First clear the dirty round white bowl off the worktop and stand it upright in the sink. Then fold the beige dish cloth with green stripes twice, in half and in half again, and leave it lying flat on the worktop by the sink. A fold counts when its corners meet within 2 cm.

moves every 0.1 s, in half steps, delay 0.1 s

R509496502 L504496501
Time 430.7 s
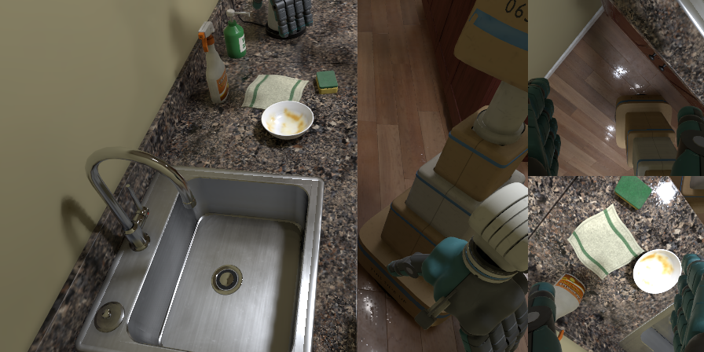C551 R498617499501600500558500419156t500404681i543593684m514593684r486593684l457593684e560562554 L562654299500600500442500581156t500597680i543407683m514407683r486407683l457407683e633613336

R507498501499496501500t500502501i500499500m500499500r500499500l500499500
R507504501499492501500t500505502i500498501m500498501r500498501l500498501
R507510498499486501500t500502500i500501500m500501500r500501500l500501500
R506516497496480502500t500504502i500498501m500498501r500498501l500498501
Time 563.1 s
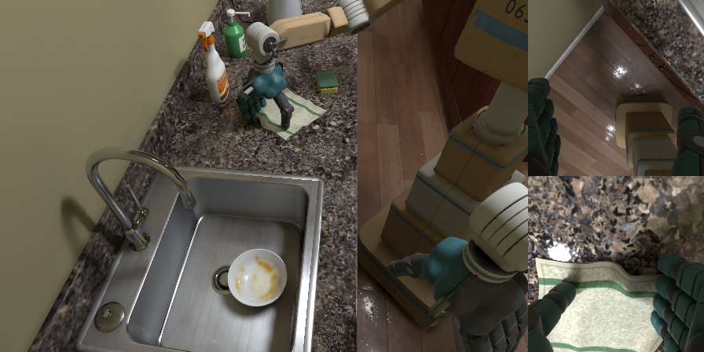C551 R488689471500600500423500564105t500432680i543563683m514563683r486563683l457563683e559630514 L563654299500600500442500581156t500597680i543407683m514407683r486407683l457407683e633614337

Rt500494500i500501500m500508500r500508500l500508500
Rt500492500i500502500m500509499r500509499l500509499
Rt500492500i500501500m500508499r500509499l500509499
Rt500491499i500502500m500510499r500510499l500510499
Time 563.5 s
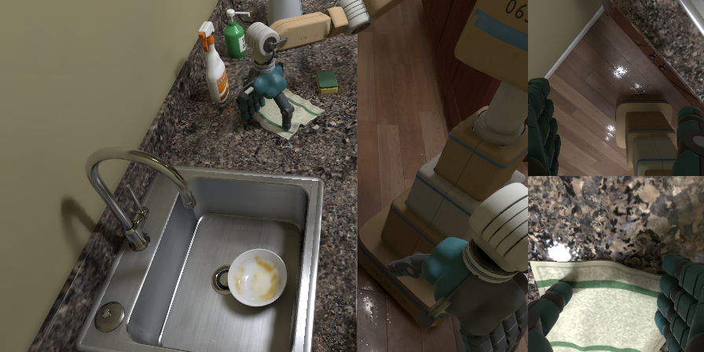C551 R488689471500600500423500564116t500427680i543569683m514569683r486569683l457569683e559630514 L563654299500600500442500581156t500597680i543407683m514407683r486407683l457407683e633614337

Rt500493500
Rt500493500i500500501m500508500r500508500l500508500
hold
Ri500498501m500504500r500504500l500504500
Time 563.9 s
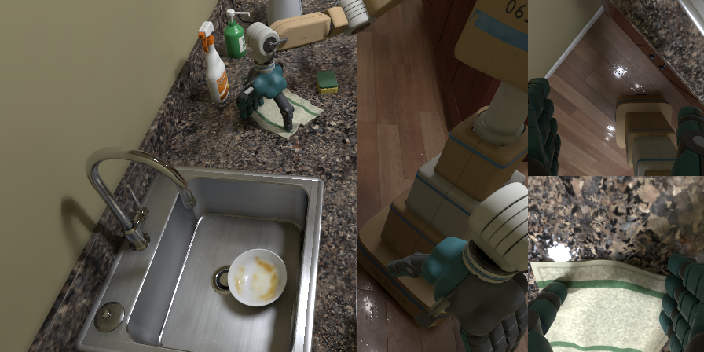C551 R488689471500600500423500564129t500421680i543576683m514576683r486576683l457576683e559630514 L563654299500600500442500581156t500597680i543407683m514407683r486407683l457407683e633614337

Rt500504501i500496501m500497501r500497501l500497501
Rt500512502i500493501m500493501r500493501l500493501
Rt500519502i500490501m500490501r500490501l500490501
Rt500521502i500490501m500490501r500490501l500490501
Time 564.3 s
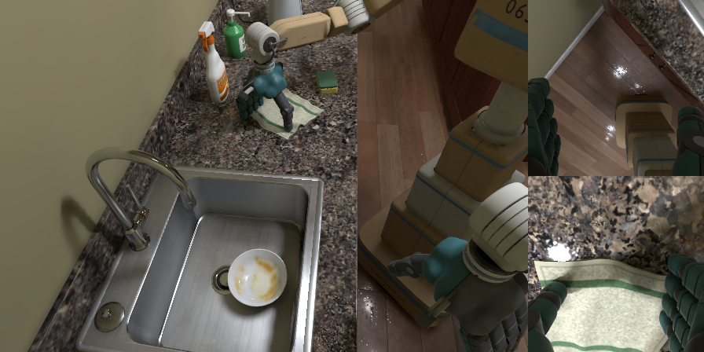C551 R488689471500600500423500564126t500423681i543574684m514574684r486574684l457574684e559630514 L563654299500600500442500581156t500597680i543407683m514407683r486407683l457407683e633614337

Rt500515502
Rt500508500i500495500m500495500r500495500l500495500
Rt500502499
Rt500499498
Rt500498499
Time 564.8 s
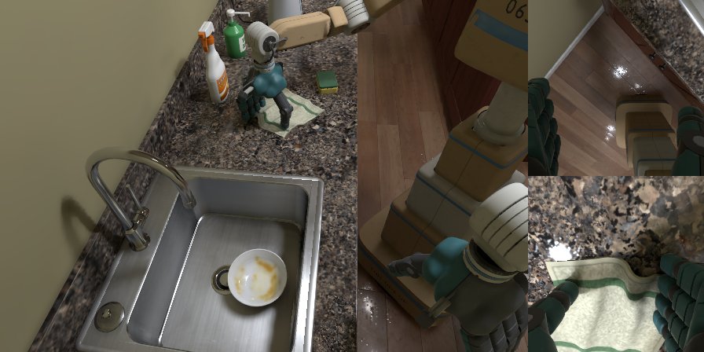C551 R488688471500600500423500563104t500436682i543566684m514566684r486566684l457566684e559630514 L563654299500600500442500581156t500597680i543407683m514407683r486407683l457407683e632614337

Ri500499499m500499499r500499499l500499499
R503496500i500499499m500499499r500499499l500499499
Ri500498500m500498500r500498500l500498500
hold
Rt500500499i500498500m500498500r500498500l500498500
R506496500
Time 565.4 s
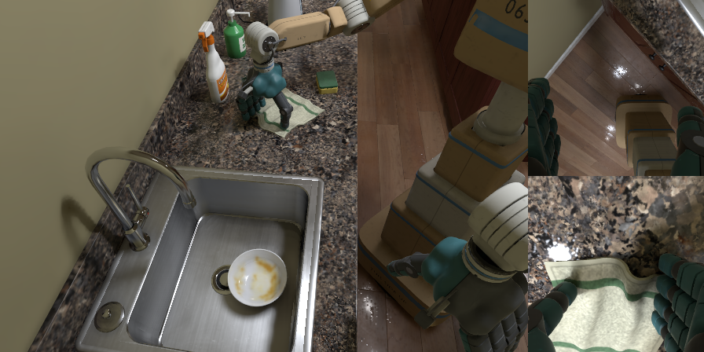C551 R487688471500600500423500563104t500434681i543564684m514564684r486564684l457564684e559630514 L562654299500600500442500581156t500597680i543407683m514407683r486407683l457407683e633614337

R503496500t500501500
R503496500t500502500i500498500m500498500r500498500l500498500
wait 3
Rt500496500i500504500m500504500r500504500l500504500
Rt500489500i500511500m500511500r500511500l500511500
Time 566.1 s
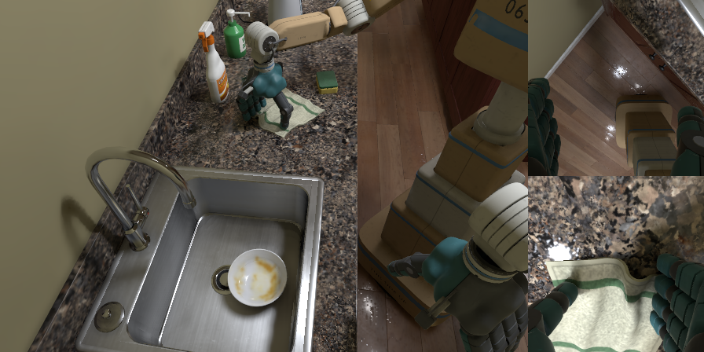C551 R488688471500600500423500563100t500436680i543561684m514561684r486561684l457561684e559630514 L563654299500600500442500581156t500597680i543407683m514407683r486407683l457407683e633614336

Rt500485500i500514500m500514500r500514500l500514500
Rt500486500i500511500m500511500r500511500l500513500
Rt500489500l500509500
Rt500495500l500503500
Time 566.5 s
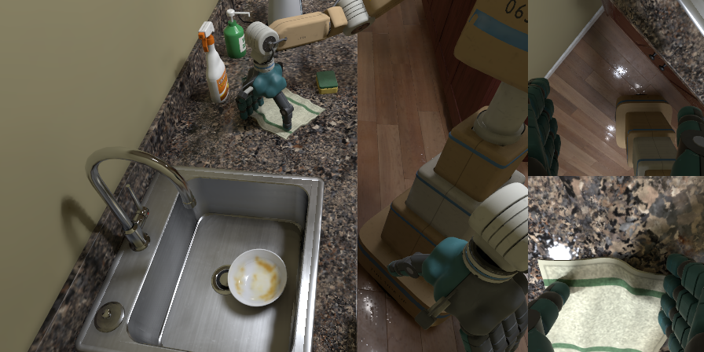C551 R488688471500600500423500563128t500422681i543575684m514575684r486575684l457575684e559630514 L563654299500600500442500581156t500597680i543407683m514407683r486407683l457407683e633614336

hold
Rt500497499i500502500m500502500r500502500l500504500
hold
Rt500497499i500502500m500502500r500502500
R504496501t500499500l500503500
Rt500501500l500503499
R504498501t500501500
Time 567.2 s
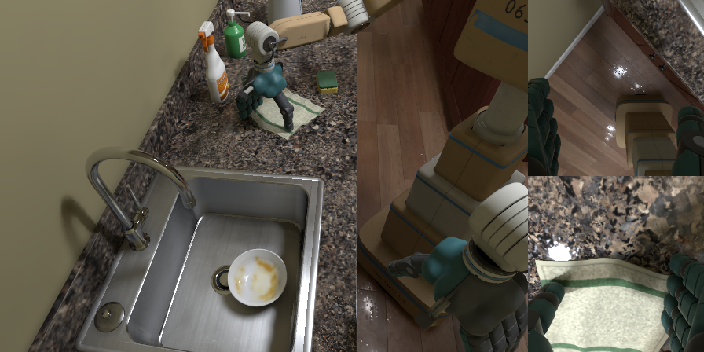C551 R488688471500600500423500563135t500418680i543578684m514578684r486578684l457578684e559630514 L563654299500600500442500581156t500597680i543407683m514407683r486407683l457407683e633614336

hold
hold
R503488500t500501500l500501499
R503480500t500503501l500499500
R503472500t500507501i500498500m500498500r500498500l500498500
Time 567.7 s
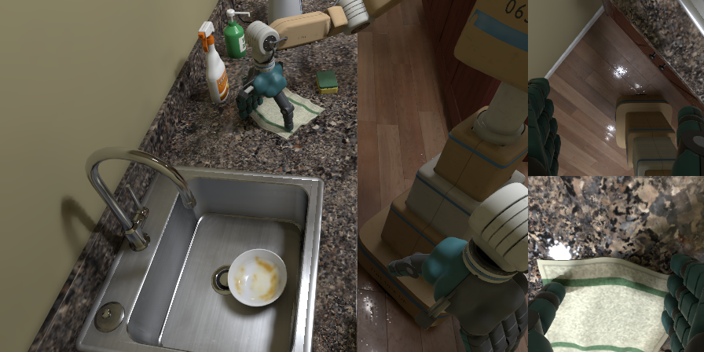C551 R488687471500600500423500563134t500419680i543579684m514579684r486579684l457579684e559630514 L563654299500600500442500581156t500597680i543407683m514407683r486407683l457407683e633614336

R504466501t500511502i500496501m500496501r500496501l500496501
R504460501t500501500i500498500m500498500r500498500l500498500
R507456501500502500500t500503500i500494500m500494500r500494500l500494500
R512454505t500502499i500490499m500490499r500490499l500490499
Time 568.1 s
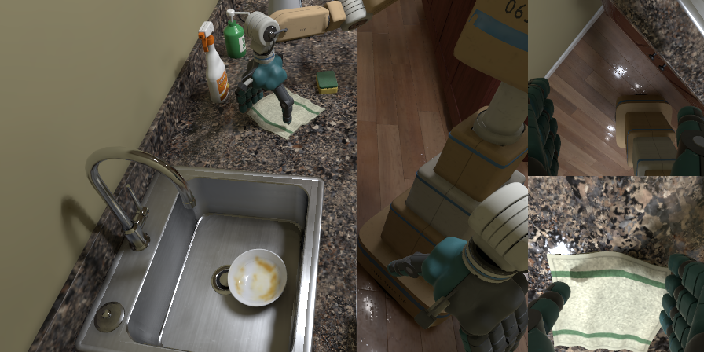C551 R488681471500600500423500564125t500425681i543576684m514576684r486576684l457576684e558628516 L563654299500600500442500581156t500597680i543407683m514407683r486407683l457407683e633614336

R520452511500504500500t500505499i500489499m500489499r500489499l500489499
R525456515t500510499i500489500m500489500r500489500l500489500
R528462517500504497500t500510499i500489500m500489500r500489500l500489500
R529474519t500511499i500487500m500487500r500487500l500487500
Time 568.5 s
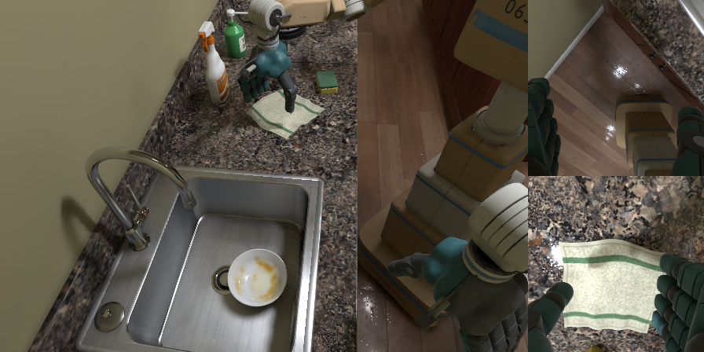C551 R492671473499600500424499565107t500431681i543563683m514563683r486563683l457563683e557624522 L563654299500600500442500581156t500597680i543407683m514407683r486407683l457407683e633614336

R531484520500502500500t500512500i500488500m500488500r500488500l500488500
R533492520500502500500t500513500i500488500m500488500r500488500l500488500
R532494519t500513500i500488500m500488500r500488500l500488500
R523494516499502499500t500512500i500488500m500488500r500488500l500488500
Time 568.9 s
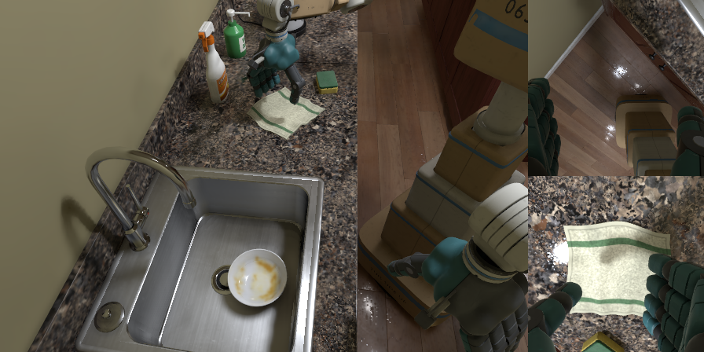C551 R498669478500600500426500567080t500443680i543549683m514549683r486549683l457549683e560621530 L563654299500600500442500581156t500597680i543407683m514407683r486407683l457407683e633614336

R519496512t500512500i500495500m500495500r500495500l500495500
R512496508t500512500i500495500m500495500r500495500l500495500
Rt500503500i500498500m500498500r500498500l500498500
Rt500508498i500494499m500494499r500494499l500494499
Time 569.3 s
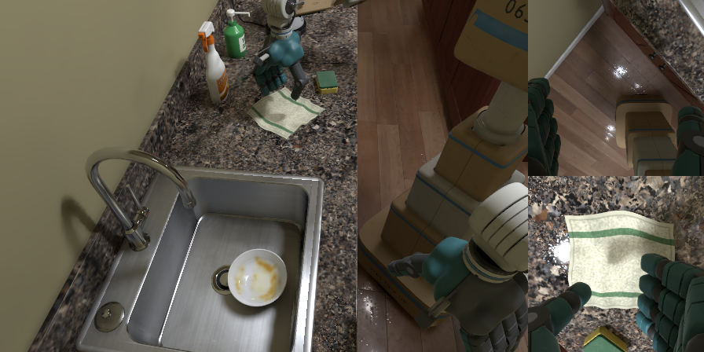C551 R501669480500600500426500567060t500455680i543541684m514541684r486541684l457541684e562619535 L563654299500600500442500581156t500597680i543407683m514407683r486407683l457407683e633614336

Rt500504500i500497500m500497500r500497500l500497500
Rt500506500i500498500m500498500r500498500l500498500
R503498500t500500501
R503504500t500502500i500499500m500499500r500499500l500499500
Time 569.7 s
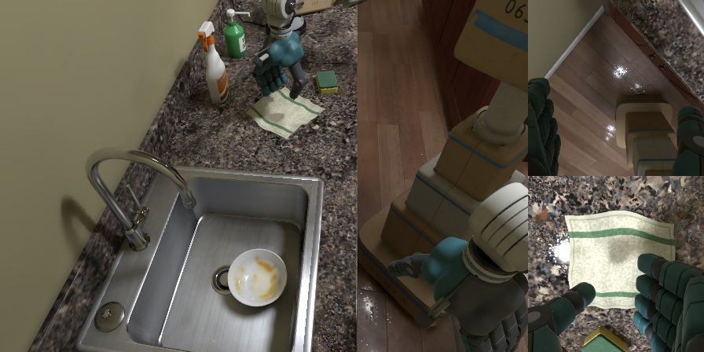C551 R501669480500600500426501567052t500460680i543537683m514537683r486537683l457537683e562619535 L563654299500600500442500581156t500597680i543407683m514407683r486407683l457407683e633614336

R503512500501502501500t500500501i500500501m500500501r500500501l500500501
R506520500i500501500m500501500r500501500l500501500
R506524500i500501500m500501500r500501500l500501500
R504528498500502500500
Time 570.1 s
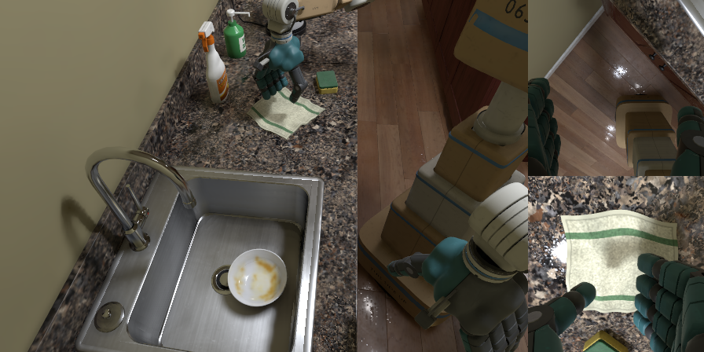C551 R501673480500600500427500568052t500460681i543537684m514537684r486537684l457537684e563622534 L563654299500600500442500581156t500597680i543407683m514407683r486407683l457407683e633614336

R503532500
R504534501501502501500
R506530503
R507526501500504503500
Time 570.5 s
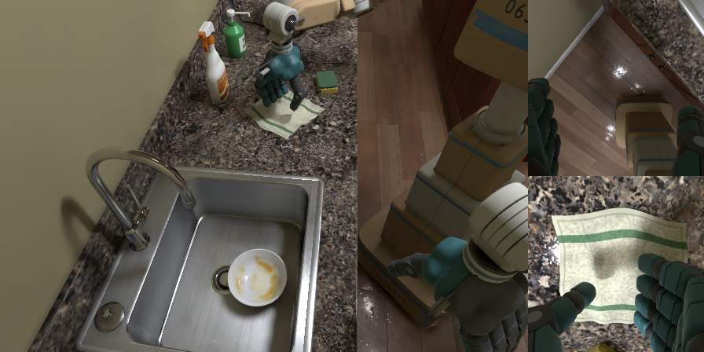C551 R501681480500600501428500569052t500460681i543538684m514538684r486538684l457538684e566626531 L563654299500600500442500581156t500597680i543407683m514407683r486407683l457407683e633614336

R506520500
R504512498
R504504498
hold
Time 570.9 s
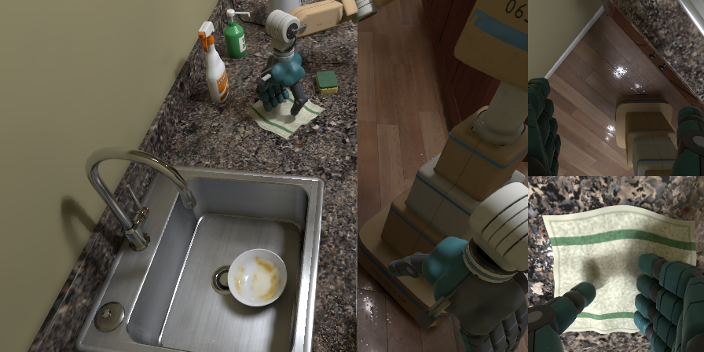C551 R502686480499600501429499570052t500460681i543538684m514538684r486538684l457538684e568629530 L563654299500600500442500581156t500597680i543407683m514407683r486407683l457407683e633614336

R503496500
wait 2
R503496500
R503500500
R501502501
R501504501
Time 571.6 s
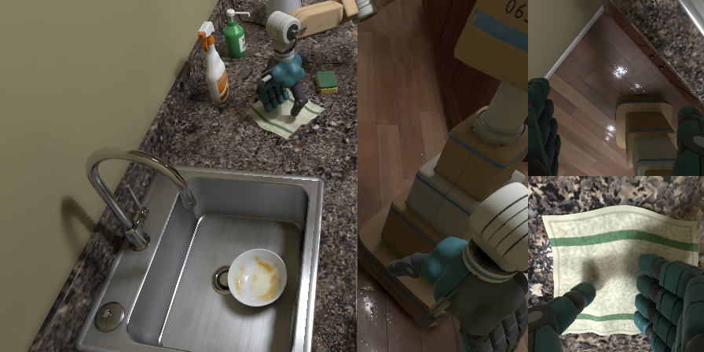C551 R502686480499600501429499570052t500460681i543538684m514538684r486538684l457538684e568630530 L563654299500600500442500581156t500597680i543407683m514407683r486407683l457407683e633614336

R501504501
R504502501
R504502501
R503502500
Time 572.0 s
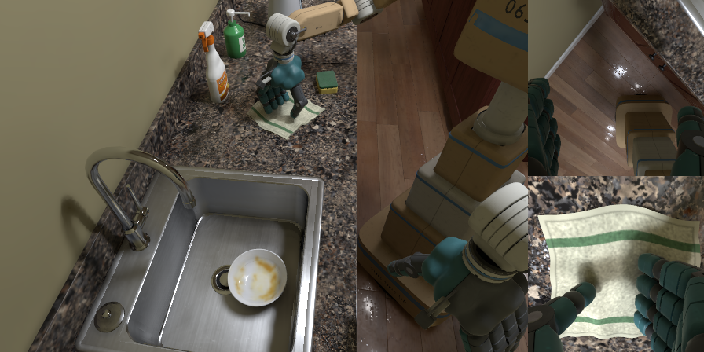C551 R502688480499600501429499570052t500460681i543538684m514538684r486538684l457538684e569630529 L563654299500600500442500581156t500597680i543407683m514407683r486407683l457407683e633614336

R501502499
R501502499t500500499
R503496500
hold
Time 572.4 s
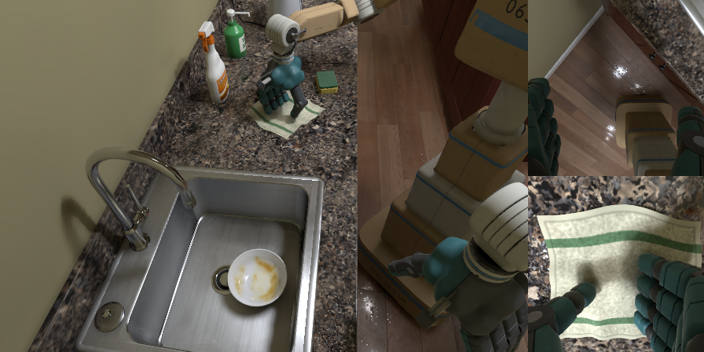C551 R502688480500600501429499570052t500460680i543538684m514538684r486538684l457538684e569630529 L563654299500600500442500581156t500597680i543407683m514407683r486407683l457407683e633614336

hold
hold
R503496500
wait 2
R501498499
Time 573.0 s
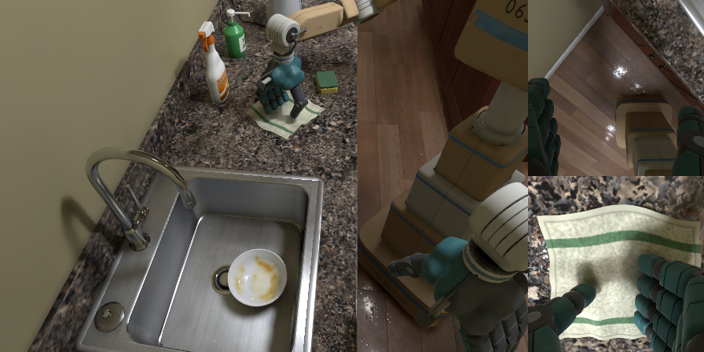C551 R502688480499600501429499570052t500460680i543538683m514538683r486538683l457538683e569630529 L563654299500600500442500581156t500597680i543407683m514407683r486407683l457407683e633614336

R503500500t500500501
R503500500
Rt500501501i500498500m500498500r500498500l500498500
Rt500503500
Rt500506499i500497500m500497500r500497500l500497500
Rt500508498i500496499m500496499r500496499l500496499
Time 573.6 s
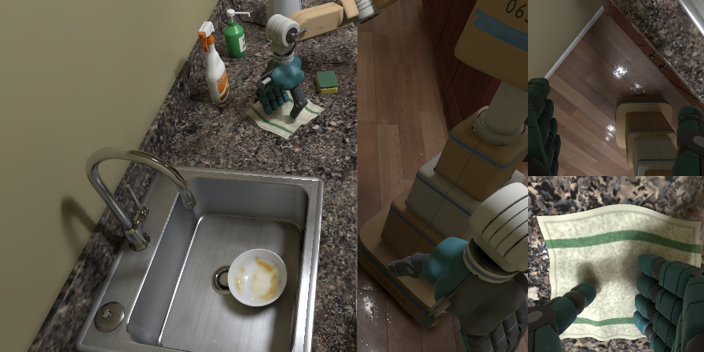C551 R502688480499600501429499570051t500460680i543537683m514537683r486537683l457537683e569630529 L563654299500600500442500581156t500597680i543407683m514407683r486407683l457407683e632614336

Rt500509498
Ri500496500m500496500r500496500l500496500
R504500501t500504500
Rt500501500
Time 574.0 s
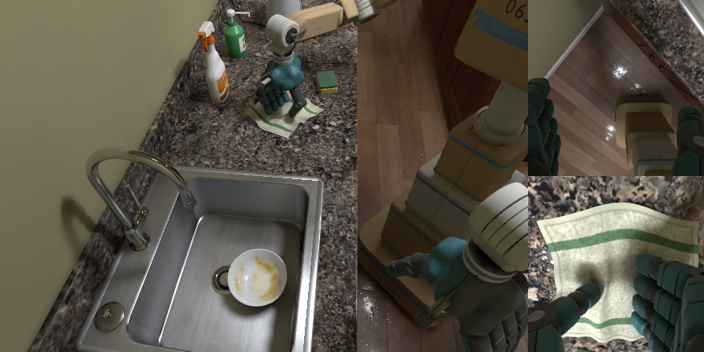C551 R501688480499600501429499570040t500467679i543533683m514533683r486533683l457533683e569630529 L563654299500600500442500581156t500597680i543407683m514407683r486407683l457407683e632614337

Rt500500501
R503502500t500499501i500499500m500499500r500499500l500499500
hold
R504500498t500498501
Ri500501500m500501500r500501500l500501500
Rt500498501i500499500m500499500r500499500l500499500
Rt500499501i500498500m500498500r500498500l500498500
Rt500501500i500499500m500499500r500499500l500499500
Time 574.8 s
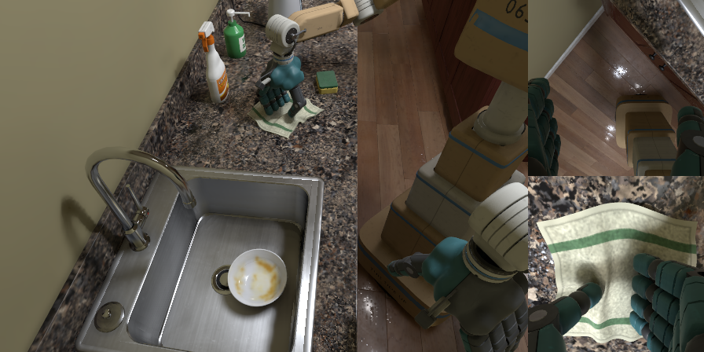C551 R501688480499600501429499570036t500468680i543530683m514530683r486530683l457530683e569631529 L563654299500600500442500581156t500597680i543407683m514407683r486407683l457407683e632614336

Rt500506499i500498500m500498500r500498500l500498500
Rt500509498i500497499m500497499r500497499l500497499
Rt500509498i500496499m500496499r500496499l500496499
R504500501t500509498i500495499m500495499r500495499l500495499
Rt500508498i500495500m500495500r500495500l500495500
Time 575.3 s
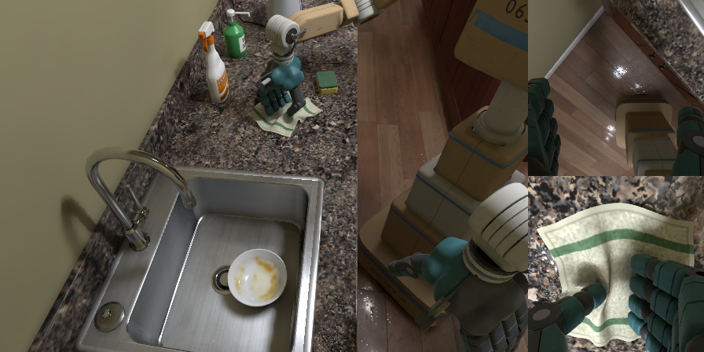C551 R501689480499600501429499570026t500476678i543527682m514527682r486527682l457527682e569631529 L563654299500600500442500581156t500597680i543407683m514407683r486407683l457407683e632614336

Ri500496500m500496500r500496500l500496500
Ri500497500m500497500r500497500l500497500
R504502498t500501500
Rt500498501
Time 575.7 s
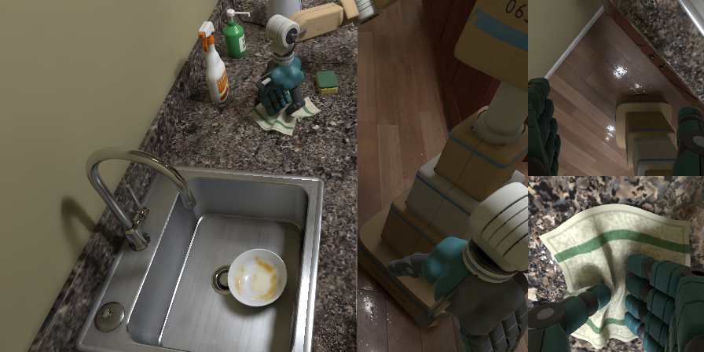C551 R501689480499600501429499570017t500481677i543523682m514523682r486523682l457523682e569631529 L563654299500600500442500581156t500597680i543407683m514407683r486407683l457407683e633614336

R506500500t500497502i500500501m500500501r500500501l500500501
Rt500496502
hold
Rt500499501
Rt500502500i500498500m500498500r500498500l500498500
Rt500503500
Rt500507498i500496499m500496499r500496499l500496499
R503500500t500509497i500495499m500495499r500495499l500495499
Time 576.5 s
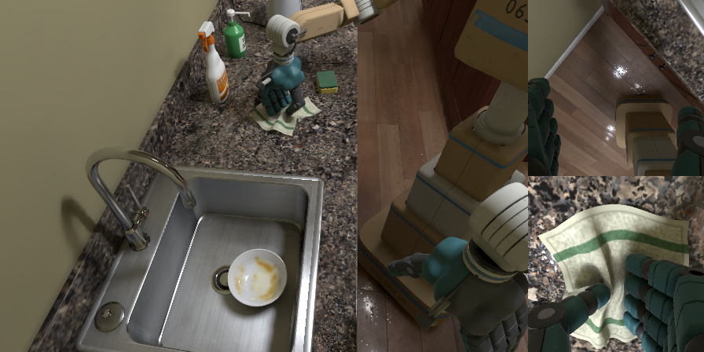C551 R501689480499600501429498570017t500479678i543522683m514522683r486522683l457522683e569631529 L563654299500600500442500581156t500597680i543407683m514407683r486407683l457407683e632614337

Rt500510497i500495499m500495499r500495499l500495499
Rt500510497i500495499m500495499r500495499l500495499
R506500500i500496499m500496499r500496499l500496499
R506500500t500506498i500496499m500496499r500496499l500496499
